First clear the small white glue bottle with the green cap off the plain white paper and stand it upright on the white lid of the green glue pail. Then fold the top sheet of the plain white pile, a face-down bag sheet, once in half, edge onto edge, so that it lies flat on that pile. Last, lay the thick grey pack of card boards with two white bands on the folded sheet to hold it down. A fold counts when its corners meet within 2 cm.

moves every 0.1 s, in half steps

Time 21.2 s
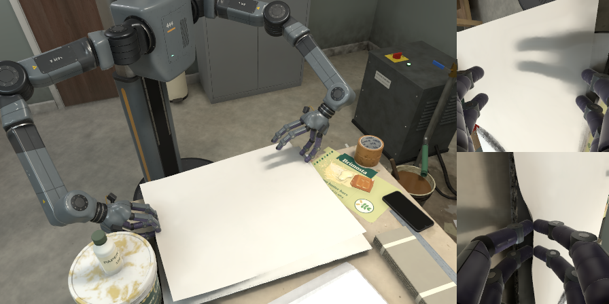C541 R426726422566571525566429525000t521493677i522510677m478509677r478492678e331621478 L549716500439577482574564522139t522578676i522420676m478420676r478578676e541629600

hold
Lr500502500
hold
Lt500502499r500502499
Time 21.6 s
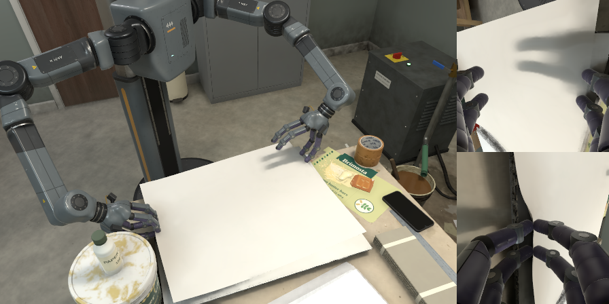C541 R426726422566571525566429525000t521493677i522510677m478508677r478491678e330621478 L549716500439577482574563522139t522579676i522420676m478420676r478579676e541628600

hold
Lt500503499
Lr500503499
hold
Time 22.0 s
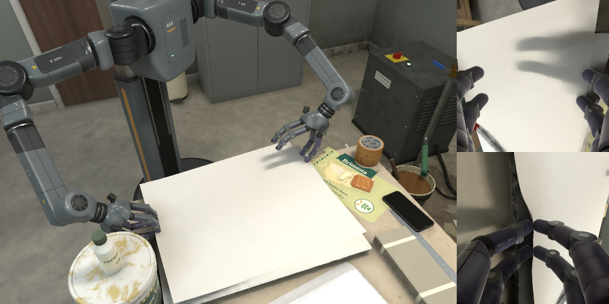C541 R426726422566571525566429525000t521493677i522510677m478508677r478491678e331621478 L549716500439577482574564522139t522579676i522420676m478420676r478579676e541629600

hold
hold
hold
L496494506499498503500
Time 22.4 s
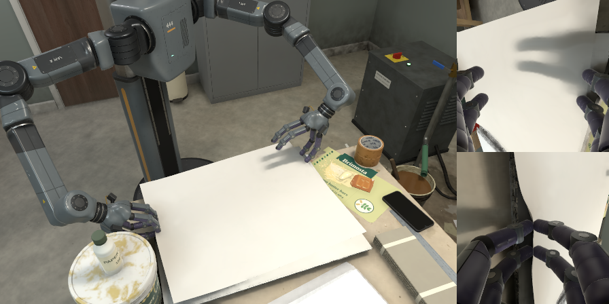C541 R426726422566571525566429525000t521493677i522510677m478508677r478491678e331621478 L549716500439577482574564522140t522579676i522420676m478420676r478579676e541629600

L490484513499496503500
L481482521500492500500t500501500r500500501
L474486531500490500500t500498501r500499501
L470496532499492503500
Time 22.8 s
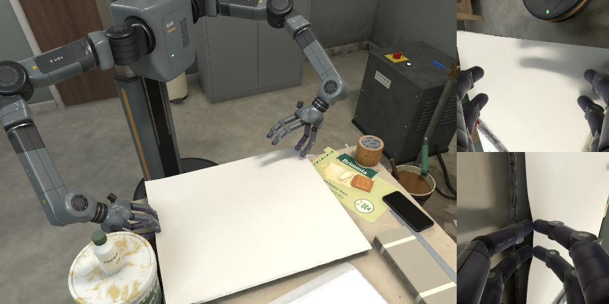C541 R426726422566571525566429525000t521493677i522510677m478508677r478491678e331621478 L544713505440577478572564527141t522581676i522420676m478420676r478581676e545624609

L475506528499492503500
L485516515r500499500
L495520504
L501514497500502500500
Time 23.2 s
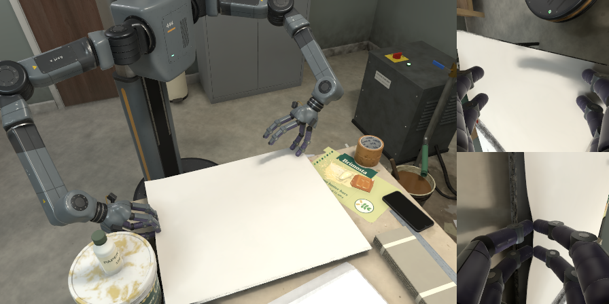C541 R426726422566571525566429525000t521493677i522510677m478508677r478491678e331621478 L542716508440577476571564529139t522579676i522420676m478420676r478579676e546624615

L504506494
L508506488500504500500t500501499
L514504481501506502500
L516504471499506503500t500502499
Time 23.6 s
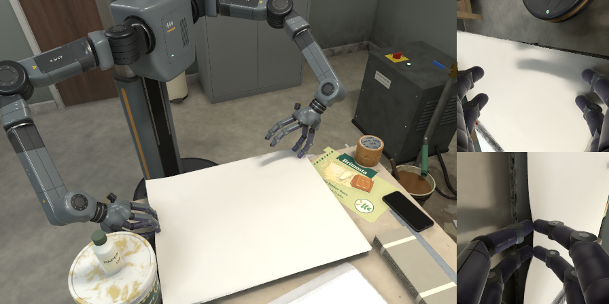C541 R426726422566571525566429525000t521493677i522510677m478508677r478491678e331621478 L544716505440577478572564527139t522579676i522420676m478420676r478578676e545625611

L517504469499508503500r500503499
L517504469500508500500
L513504470500508500500
L510504478
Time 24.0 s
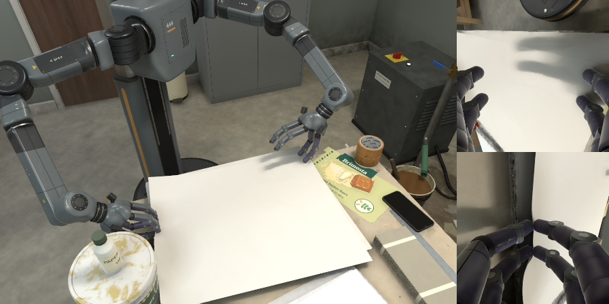C541 R426726422566571525566429525000t521493677i522510677m478508677r478491678e331621478 L547716499439577481574563524140t522579676i522420676m478420676r478579676e541629601

Rt501516492 L507504486499504503500
R506498499500502500500t501510494i500484492m500485492r500516491 Lr500503500
R509498496500504500500t501504497i500492496m500493496r500507495
R513496494500506500500t501492499i500506499m500508499r500493498
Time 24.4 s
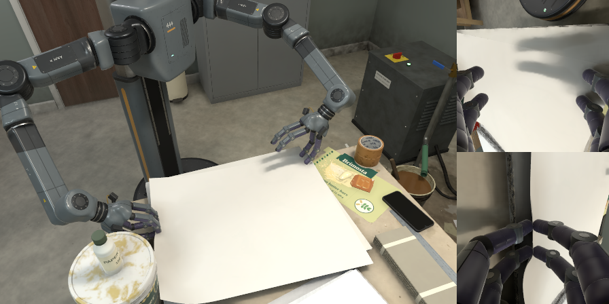C541 R427725422567571523567429524000t522492676i522509677m478508676r478490677e330621478 L548716497439577482574564522140t522580676i522420676m478420676r478579676e540630598

R513496494500506500500t500491500i500508500m500510500r500492499e497506503 Lr500503499
R511498495500506500500t500490500i500509500m500511500r500492499 Le499498494
R508498494500506500500t500496500i500505500m500505500r500496500
R507498495i500501500m500501500 Lr500504499
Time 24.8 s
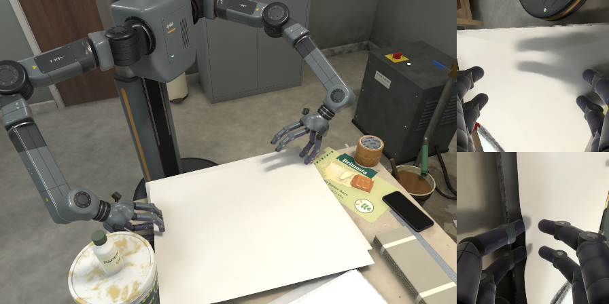C541 R430725420568571520568429521016t522482676i522517676m478518676r478483675e330620479 L548716497439577482574564522140t522580676i522420676m478420676r478579676e540629597

R502500499t500501500
Rt500503499i500496499m500497499r500503499
Rt500506498i500491497m500492497r500508497
Rt500510496i500485494m500486494r500514495 Lt500500501r500504499
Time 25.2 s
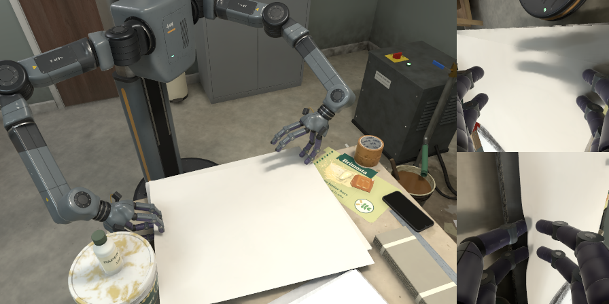C541 R430725420568571520568429521006t522487674i522512674m478513674r478487674e330621478 L548716497439577482574564522140t522580676i522420676m478420676r478579676e540629597

Rt500511496i500484493m500484494r500516494
Rt500508497i500488495
Rt500508497
Ri500488495m500488495r500512495
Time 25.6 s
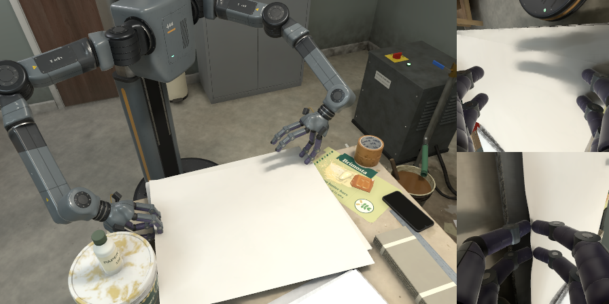C541 R430725420568571520568429521000t522490674i522508673m478509673r478491673e330621478 L548716497439577482574564522139t522579677i522420676m478420676r478580676e540629597

hold
hold
Rt500508497 Lt499501499
hold
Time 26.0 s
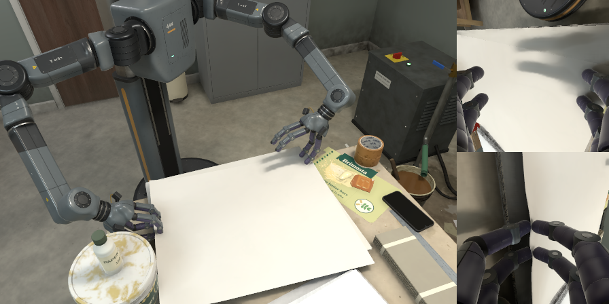C541 R430725420568571520568429521000t522490674i522508673m478509673r478491673e330621478 L548716497439577482574564522139t522579676i522420676m478420676r478580676e540629597

hold
Ri500487495m500488495
Rt500509497 Lt500501500
Rr500513495
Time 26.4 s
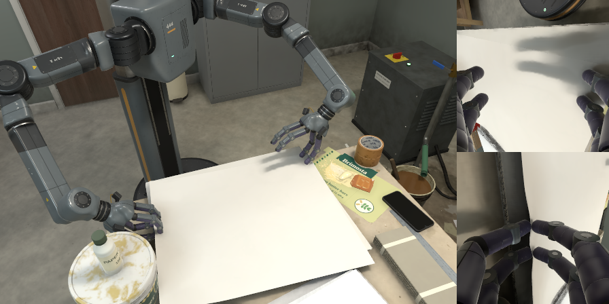C541 R430725420568571520568429521000t522490674i522508674m478509673r478491673e330621478 L548716497439577482574564522140t521580676i522420676m478420676r478580676e540629597

Rt500509496i500487494m500487495 Lt501501500
Rt500510496i500486494
Rr500514494
Rm500486494
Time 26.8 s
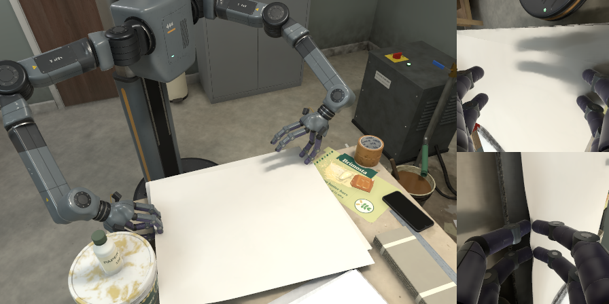C541 R430725420568571520568429521000t522490675i522508674m478509674r478491674e330621478 L548716497439577482574564522140t522580676i522420676m478420676r478580676e540629597

Lr500503500
Ri500485493
hold
R503498501502500499500
